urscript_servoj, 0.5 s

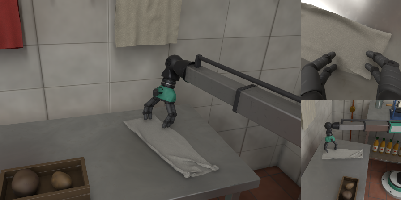R joints -16 222 222 20 -96 -19, 893 328 745, -19 30 -93, 81 59 3, 75, tips 18 -45 147, 18 45 147, -18 45 147, -18 -45 147. Torso joints 645. Camera -31 702 1350, 84 -31 -46, -32 -95 5
servoj([-0.2776, 0.222, 0.222, 0.3516, -1.6704, -0.3373])
rq_move(104)
set_thumb([0.018, -0.045, 0.147])
set_index([0.018, 0.045, 0.147])
set_middle([-0.018, 0.045, 0.147])
set_ring([-0.018, -0.045, 0.147])
set_torso([0.645])

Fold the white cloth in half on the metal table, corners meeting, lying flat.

rq_move(103)
set_thumb([0.018, -0.046, 0.147])
set_index([0.018, 0.046, 0.147])
set_ring([-0.018, -0.046, 0.147])
set_torso([0.642])
